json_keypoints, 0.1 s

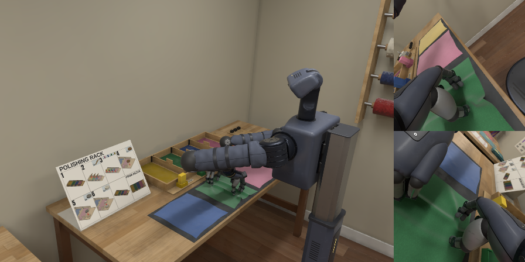R 510 -7 24, 0 0 -100, 2 100 0, 42, tips 15 18 125, 23 75 125, 7 76 125, -10 40 66, -22 39 59. L 355 -5 23, 0 0 -100, 2 100 0, 42, tips 15 -18 124, 24 -75 125, 6 -75 125, -10 -40 66, -22 -39 59. Base. Camera -489 1371 1009, 59 -71 -38, -76 -65 4
{"right": {"points": [509.9, -7.0, 143.8, 509.5, -37.8, 23.7, 510.7, 24.4, 23.9], "thumb": [14.6, 18.1, 124.6], "index": [23.5, 75.1, 125.4], "middle": [6.5, 75.5, 125.4], "ring": [-10.0, 40.1, 66.1], "little": [-21.7, 39.3, 59.2]}, "left": {"points": [355.3, -4.8, 142.6, 356.1, 25.9, 22.4, 354.8, -36.4, 22.7], "thumb": [15.2, -17.9, 124.3], "index": [23.6, -75.2, 125.4], "middle": [6.5, -75.4, 125.2], "ring": [-10.0, -40.1, 65.6], "little": [-21.5, -39.1, 59.4]}, "base": [0.0, 0.0, 0.000]}

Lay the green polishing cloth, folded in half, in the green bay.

{"right": {"points": [510.1, -7.1, 140.7, 509.6, -37.7, 20.6, 510.9, 24.4, 20.8], "thumb": [14.7, 18.2, 124.6], "index": [23.4, 74.5, 125.6], "middle": [6.7, 75.6, 125.7], "ring": [-10.1, 40.4, 65.5], "little": [-20.7, 39.3, 59.1]}, "left": {"points": [355.5, -4.8, 140.4, 356.3, 25.7, 20.3, 355.0, -36.3, 20.6], "thumb": [15.4, -18.0, 123.9], "index": [24.2, -74.6, 125.5], "middle": [6.9, -74.9, 125.4], "ring": [-10.0, -40.3, 65.0], "little": [-21.0, -39.2, 58.6]}}
